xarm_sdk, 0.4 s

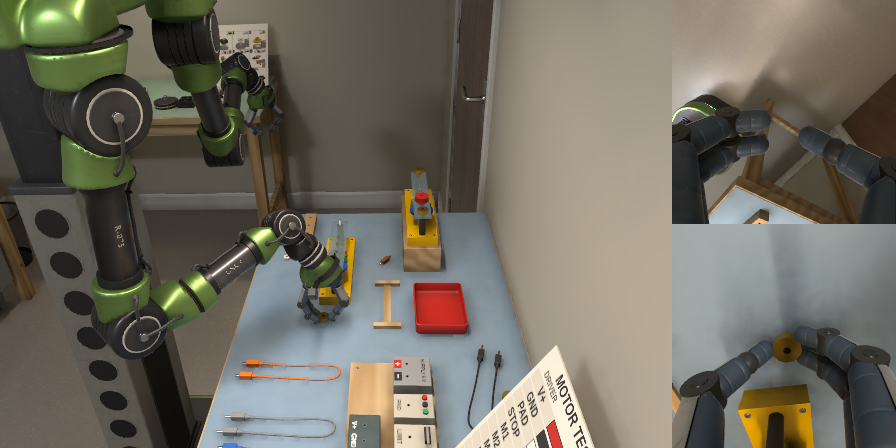R 355 -6 19, 0 0 -100, -100 4 0, 18, tips 0 -17 145, 12 17 146, -12 18 147. L 100 759 142, 0 0 -100, 85 53 0, 22, tips 0 20 130, 12 -19 130, -12 -19 131. Base. Camera 499 -1005 851, -9 85 -51, 100 7 -5
right.set_servo_cartesian([355.2, -5.7, 19.1, 179.9, 0.1, -92.5])
right.set_gripper_position(120)
right.move_thumb(0.0, -17.2, 145.4)
right.move_index(11.5, 17.4, 146.1)
right.move_middle(-11.5, 18.0, 147.0)
left.set_servo_cartesian([100.0, 759.0, 141.7, -179.9, 0.2, 121.9])
left.set_gripper_position(148)
left.move_thumb(0.0, 20.2, 129.6)
left.move_index(11.5, -18.6, 130.2)
left.move_middle(-11.5, -19.0, 130.6)
base.move(0.0, 0.0, 0.0)

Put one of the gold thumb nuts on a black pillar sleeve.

right.set_servo_cartesian([354.9, -5.8, 31.3, 179.9, 0.1, -92.5])
right.set_gripper_position(19)
right.move_thumb(0.0, -11.4, 143.6)
right.move_index(11.5, 14.2, 144.9)
right.move_middle(-11.5, 12.6, 145.3)
left.set_servo_cartesian([99.9, 758.9, 141.8, -179.9, 0.2, 121.9])
left.set_gripper_position(150)
left.move_thumb(0.0, 20.3, 129.5)
left.move_index(11.5, -18.7, 130.2)
left.move_middle(-11.5, -19.1, 130.5)
